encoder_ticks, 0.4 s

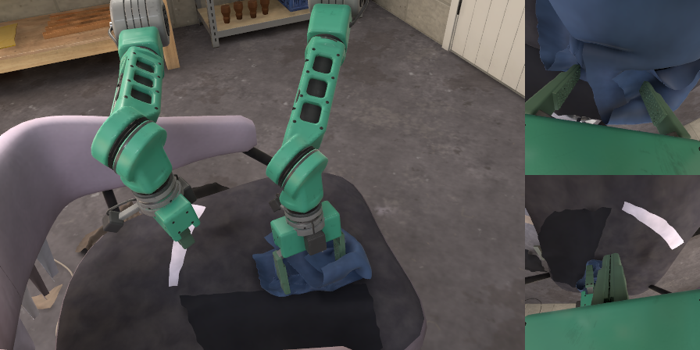R joints -5 26 13 54 147 121 19, 552 -148 588, -10 14 -98, -82 -58 0, 0. L joints -20 23 30 18 14 -78 63, 556 67 478, 13 10 -99, -30 95 5, 103. Torso joints 110. Base. Camera 1064 -16 1171, -76 1 -65, 6 100 -7
1988,2340,2196,2667,3723,3429,2267,0,1819,2313,2384,2252,2202,1163,2760,103,110,0,0,2048

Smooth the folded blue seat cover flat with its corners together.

1989,2340,2197,2667,3722,3430,2266,0,1791,2284,2439,2260,2200,1101,2817,104,110,0,0,2048
